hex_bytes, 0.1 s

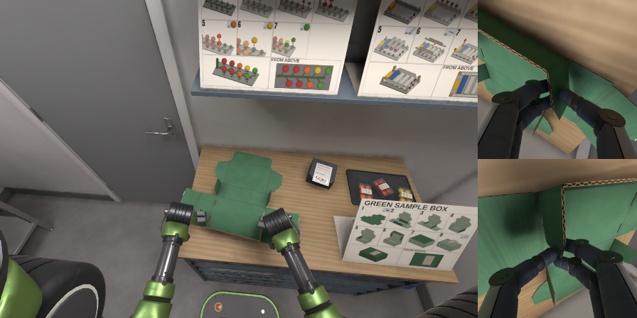R 107 880 320, -35 85 39, -90 -42 12, 0, tips 0 -9 142, 12 10 146, -12 2 144. L -159 883 343, 42 85 32, -90 43 3, 3, tips 0 11 144, 12 -11 146, -12 -7 146. Base. Head 5 53. Camera 1832, 0 80 60, 100 0 0

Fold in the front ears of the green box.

800800800800800800F308007DE80C80082780180083F80C800800800800800800E9980082E8068007D78008007D1800800800800800800
